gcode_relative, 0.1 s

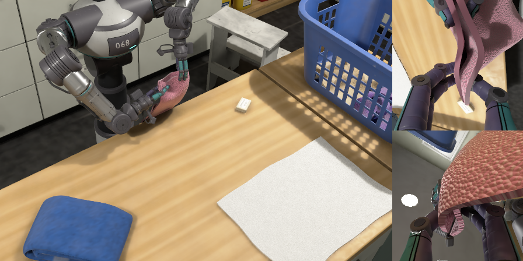R 338 -3 137, -4 97 23, -81 10 -58, 3, tips 0 -8 98, 8 8 98, -8 5 98. L 344 53 156, 37 -16 -92, -86 31 -40, 2, tips 0 10 97, 8 -4 96, -8 -3 97. Camera 1234 -649 1076, -53 46 -71, 61 79 5

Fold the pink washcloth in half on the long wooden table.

T1 G91 G1 X10.6 Y-2.9 Z-0.4 A0.0 B0.0 C0.0 S0.0
T2 G91 G1 X10.9 Y-2.9 Z-0.5 A0.0 B0.0 C0.0 S0.0
